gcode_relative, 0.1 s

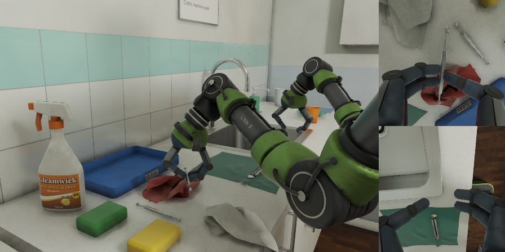R 456 -516 102, -1 0 -100, -100 -2 1, 39, tips 0 -29 130, 12 27 131, -12 27 131. L 574 5 68, 3 3 -100, 77 63 5, 4, tips 0 11 128, 12 -10 130, -12 -10 130. Base. Camera 184 599 381, 53 -81 -24, -84 -55 1

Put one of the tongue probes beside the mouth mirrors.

T1 G91 G1 X0.0 Y0.0 Z0.0 A0.0 B0.0 C0.0 S38.9
T2 G91 G1 X-5.6 Y-19.9 Z-0.5 A0.1 B0.2 C-2.9 S0.0
